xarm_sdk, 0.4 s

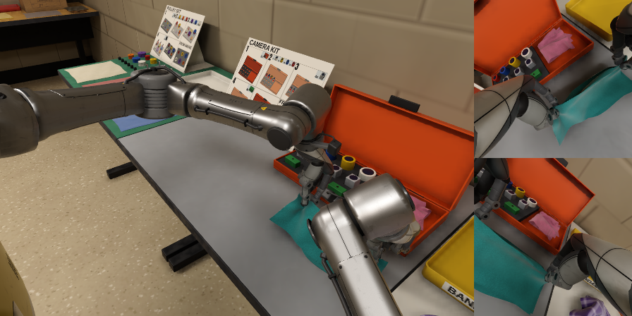R 695 -107 65, 0 0 -100, 100 8 0, 0, tips 17 39 135, 18 53 135, 7 48 67, -12 47 60. L 664 76 85, -42 -4 -91, -91 -7 42, 0, tips 19 -51 130, 26 -64 136, 2 -54 132, -11 -47 61. Base. Camera 227 -313 585, 45 70 -56, 84 -55 0
right.set_servo_cartesian([695.1, -107.1, 65.2, 179.7, -0.2, 94.7])
right.set_gripper_position(0)
right.move_thumb(16.6, 38.8, 134.8)
right.move_index(18.4, 52.6, 134.8)
right.move_middle(7.1, 48.4, 67.3)
right.move_ring(-11.5, 46.8, 60.2)
left.set_servo_cartesian([663.7, 76.2, 85.4, 155.3, -0.2, -85.4])
left.set_gripper_position(0)
left.move_thumb(19.0, -51.2, 130.0)
left.move_index(26.2, -64.4, 135.6)
left.move_middle(2.1, -53.5, 132.2)
left.move_ring(-10.7, -46.6, 60.7)
base.move(0.0, 0.0, 0.0)

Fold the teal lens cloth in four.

right.set_servo_cartesian([671.1, -107.4, 87.3, 180.0, -0.2, 94.7])
right.set_gripper_position(2)
right.move_thumb(22.7, 80.7, 112.5)
right.move_index(27.3, 14.8, 110.5)
right.move_middle(7.1, 48.4, 67.2)
right.move_ring(-11.6, 46.9, 60.3)
left.set_servo_cartesian([639.9, 74.5, 115.0, 145.6, -0.2, -85.4])
left.move_thumb(21.9, -76.4, 115.8)
left.move_index(21.8, -42.8, 126.4)
left.move_middle(5.8, -42.9, 125.7)
